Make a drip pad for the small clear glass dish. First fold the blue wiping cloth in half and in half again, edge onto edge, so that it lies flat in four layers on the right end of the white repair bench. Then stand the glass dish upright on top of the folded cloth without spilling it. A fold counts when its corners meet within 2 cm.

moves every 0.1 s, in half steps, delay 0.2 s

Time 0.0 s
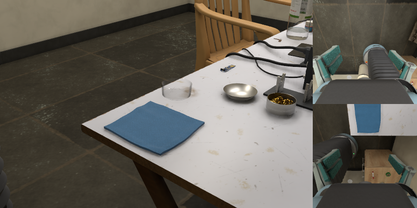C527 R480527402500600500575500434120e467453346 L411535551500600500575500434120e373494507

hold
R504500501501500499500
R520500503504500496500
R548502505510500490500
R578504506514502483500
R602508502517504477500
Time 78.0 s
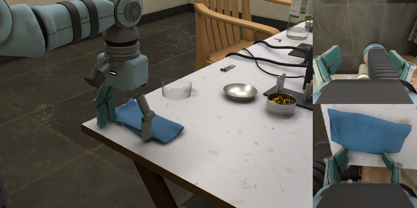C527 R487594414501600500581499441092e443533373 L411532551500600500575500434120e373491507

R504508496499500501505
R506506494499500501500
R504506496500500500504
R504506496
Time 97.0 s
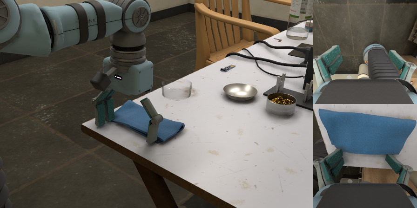C527 R488596413497600497581501441113e445532376 L411532551500600500575500434120e373491507

R503506497499500499500
R503504497
hold
R501504499
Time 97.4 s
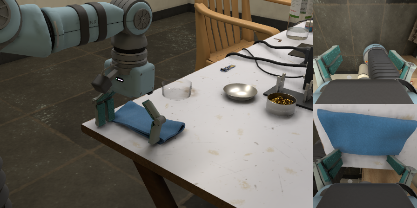C527 R489597413497600498580501440119e445532376 L411532551500600500575500434120e373491507

hold
R501502499
R500486500
R499470501500500497490
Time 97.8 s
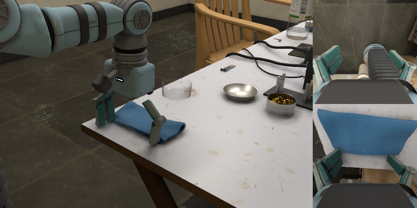C527 R489597413497600498580501440119e445532376 L411532551500600500575500434120e373491507

R496466516503502497490
R493470530504504501490
R491472544506506503467
R491474550506506503460
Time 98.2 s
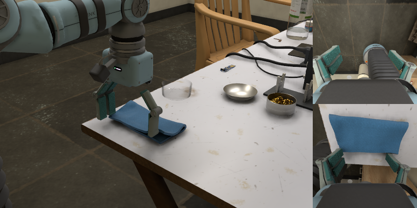C527 R488591415499600499580501440107e445532374 L411532550500600500575500434120e373491507

R491476550504504504460
R491478547504504504462
R493484535
R496488524504502501500
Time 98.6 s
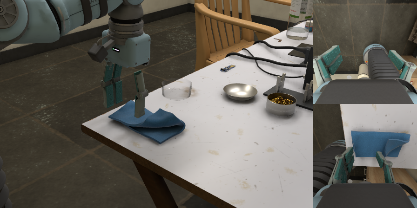C527 R486585425496600503577505437055e445532381 L411532551500600500575500434120e373491507

R497494511
hold
hold
R500506503496502496500
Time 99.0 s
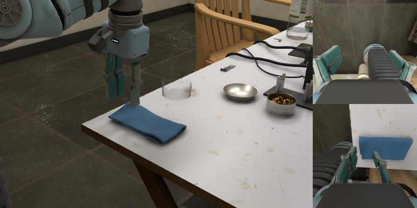C527 R485583430495600505576507436044e446532385 L411532551500600500575500434120e373491507

R500512508490502490497
R499514510489502486500
R497518511487504485500
R497522509490502487500
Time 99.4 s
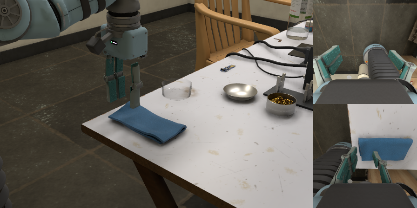C527 R486585431500600500576500435041e444533388 L411532551500600500575500434120e373491507

R499524504
R500526503497500497500
R500524500499500499493
R500512500500500497500
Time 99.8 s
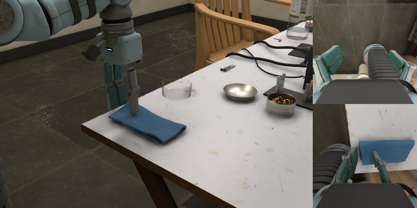C527 R485590432507600494575491434041e439535393 L411532551500600500575500434120e373491507

R500506500499500496490
R499506501497500497500
R499506501497500497491
hold
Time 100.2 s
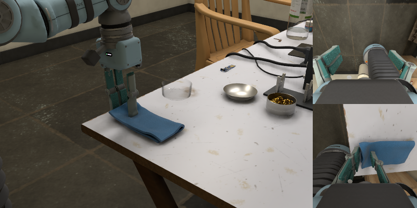C527 R485592432509599493574488434028e438535394 L411532550500600500575500434120e373491507

R497506500499500499492
R497506500497500497500
R499506501497500497492
R499506501499500499492
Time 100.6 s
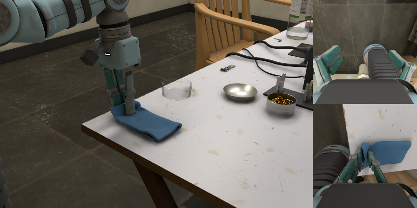C527 R485592432512599490574485434015e437536395 L411532550500600500575500434120e373491507

R497506500500500500495
R499506499501500501495
R500504497501500504500
R504494496506500508500
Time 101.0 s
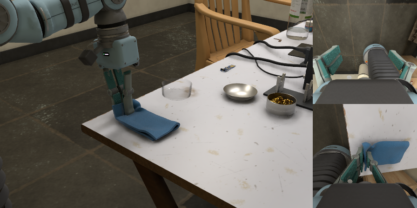C527 R485592433513599489574483435008e436536396 L411532551500600500575500434120e373491507

R508484491511500514500
R513474487516500518500
R515468484519500521500
R521468481520500522500
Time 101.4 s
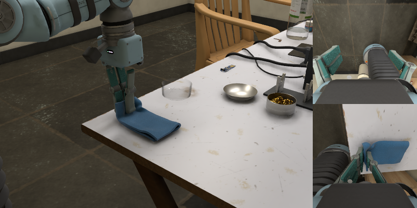C527 R486590432506600495575492434007e439535393 L411532551500600500575500434120e373491507

R525470477519500521500
R529476473516500518500
R534482471514500517500
R535490470511500514500
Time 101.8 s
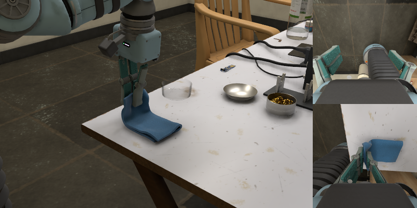C527 R491583427491599508574512434007e449530384 L411532551500600500575500434120e373491507

R531496471509500508500
R520498483
hold
hold
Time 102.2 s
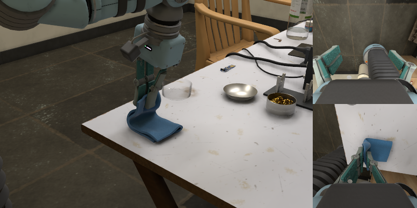C527 R498582421482597516573524436007e457523380 L411532551500600500575500434120e373491507

hold
R506506489497504497500
R514510477494508494500
R518512470493510493500
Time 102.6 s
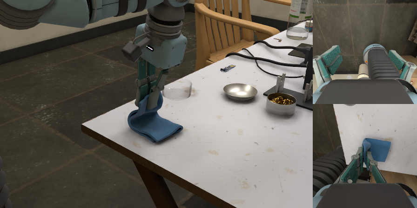C527 R498582421483597516573523435007e458523379 L411532551500600500575500434120e373491507

R518512470491510492500
R513516479489508489500
R508520489487506487500
R503520494487502487500
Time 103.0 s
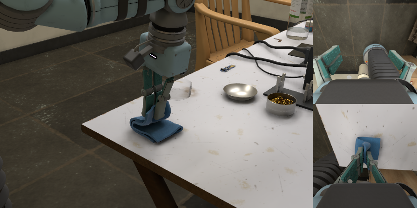C527 R502585414489599511569515429007e457522377 L411532550500600500575500434120e373491507

R499518499489500489500
R499510501
hold
hold
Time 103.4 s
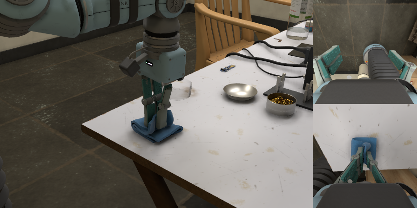C527 R503589414497600503569504427007e455525379 L411532551500600500575500434120e373491507

R503502497499500499512
R507502493496500496526
R510500490
R510500490497500497525
R511500489496500496500
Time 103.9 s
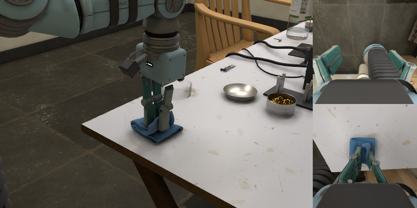C527 R504589413499600501569502427022e454525379 L411532551500600500575500434120e373491507

R511500489496500496516
R508502489496500496500
R507502490
hold
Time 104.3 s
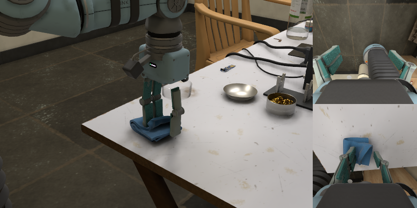C527 R506589410501600499569498427055e455525379 L411532551500600500575500434120e373491507

R501500499499500499500
hold
hold
R501494499
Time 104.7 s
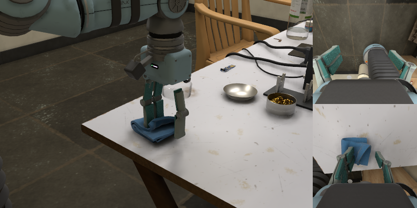C527 R507589409503600498569497427058e455525378 L411532551500600500575500434120e373491507

R501486499
R500480500500500500503
R499476501500500500506
R497468503
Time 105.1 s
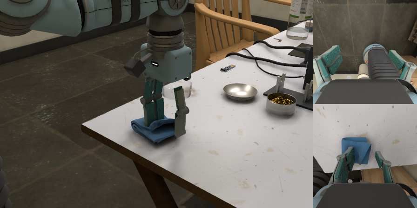C527 R507587409503600497569496427058e455524378 L411532551500600500575500434120e373491507

R496466504
R496478501
hold
R500500500
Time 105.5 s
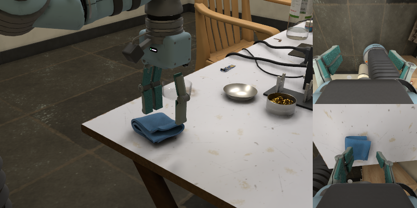C527 R506581410503600497569496427064e456523376 L411532551500600500575500434120e373491507

hold
R500500500500502500500
R500500500500506500500
R499500501500512500504
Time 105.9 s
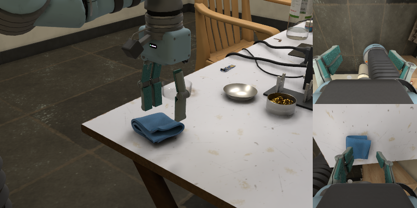C527 R506580410503600497569496427064e456523375 L411532551500600500575500434120e373491507

R499502501501520499500
R499502501501526499504
R499504501501532501500
R499504501501536501500
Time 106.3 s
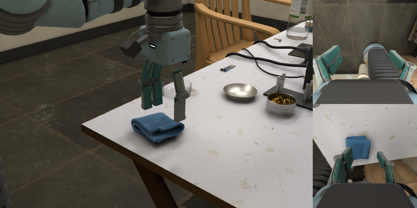C527 R506580410503600497562496421068e456523376 L411532551500600500575500434120e373491507

R499504501501536499500
R499504501501536499505
R499504501500536500500
R499502501500536500504
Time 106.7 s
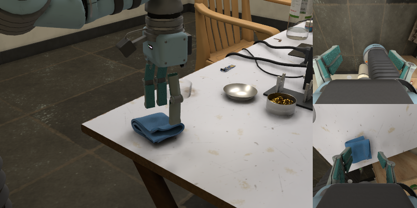C527 R506581410502600498539497408071e456523376 L411532551500600500575500434120e373491507

R499502501503536500500
R499504501503536500503
R499504499500534500500
R499504501500536500503
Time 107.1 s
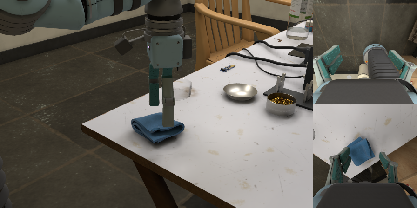C527 R506582411501600498512498401079e456524377 L411532551500600500575500434120e373491507

R499504501501536499500
R499504501501536499503
R499504501503534500500
R499504501503536500503
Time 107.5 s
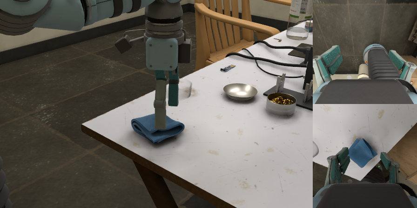C527 R506583411501600498484498401085e456524377 L411532551500600500575500434120e373491507

R499504501500536500500
R499504501500536500503
R499504501503536500500
R499506501503534500503
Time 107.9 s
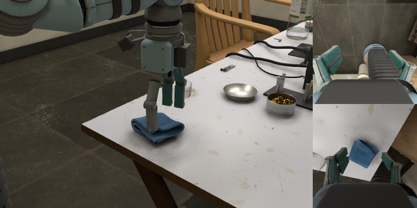C527 R505584411501600499458499409091e456524377 L411532551500600500575500434120e373491507

R499508501500532500500
R499510501500528500500
R497520500501518499500
R497530500
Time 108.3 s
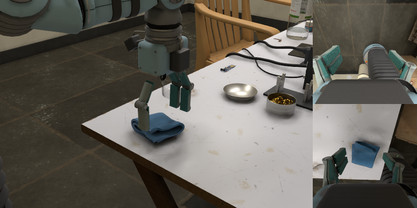C527 R505585411500600500435500424096e455524378 L411532551500600500575500434120e373491507

R500534500500502500500
R500532500500500500493
hold
R500500500500500497487
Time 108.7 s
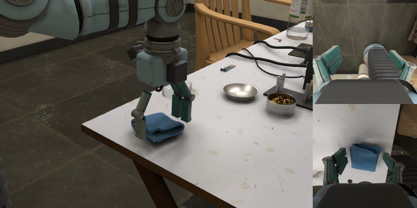C527 R505591411500600500429500430096e454525380 L411532551500600500575500434120e373491507

R500494500
R500496500500500500495
R503498503
R504498504500500500495
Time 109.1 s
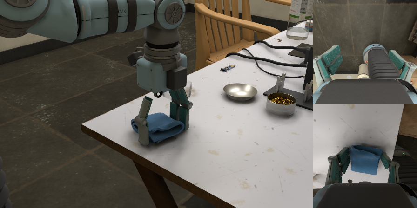C527 R505593412501600500429501430083e454526380 L411532551500600500575500434120e373491507

R503498503
R503496503
hold
hold
